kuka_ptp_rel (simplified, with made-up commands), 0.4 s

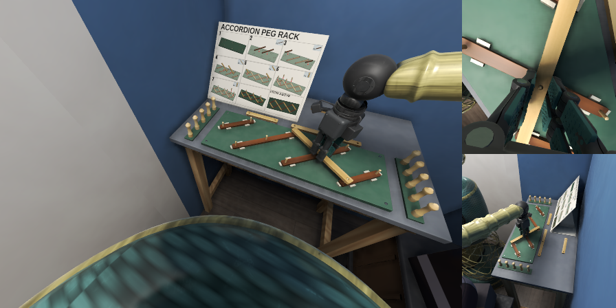R joints 129 35 63 125 115 72 24, 553 -53 37, 0 0 -100, 81 -59 1, 20. Torso joints 454. Base. Camera 118 36 435, 56 30 -77, 47 -88 0

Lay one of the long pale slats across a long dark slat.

PTP_REL {A1 -0.58, A2 -0.27, A3 -0.52, A4 0.16, A5 -0.85, A6 -0.73, A7 0.36}
GRIP(0.0)
